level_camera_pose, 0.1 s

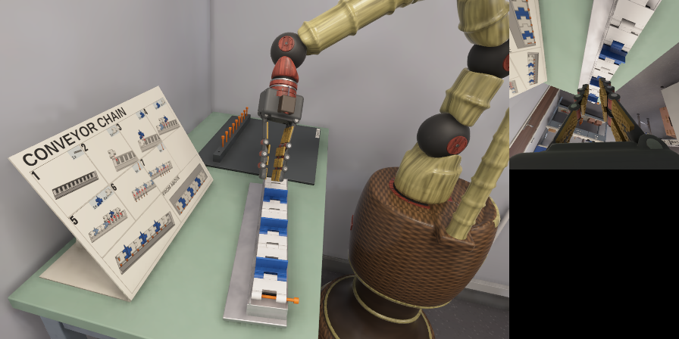R 59 339 574, -9 84 -54, 96 23 19, 22. Camera 485, 3 51 86, 100 -6 0
R515585394491584446596523519022

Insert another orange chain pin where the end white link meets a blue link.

R510584409474573436597519483022
